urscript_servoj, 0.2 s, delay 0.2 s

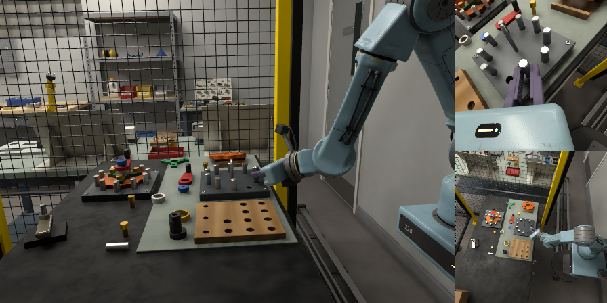R joints -24 35 -23 133 -148 58 -17, 565 -84 42, 71 -61 -36, -65 -76 0, 13. Torso joints 588. Base. Camera 685 692 318, -5 -96 -27, -100 6 -3
servoj([-0.4133, 0.6151, -0.4027, 2.3194, -2.5894, 1.0161, -0.2882])
rq_move(210)
set_torso([0.588])
set_base([0.000, 0.000, 0.0000])

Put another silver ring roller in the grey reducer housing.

servoj([-0.4110, 0.6245, -0.3998, 2.3191, -2.5951, 1.0226, -0.2807])
rq_move(253)
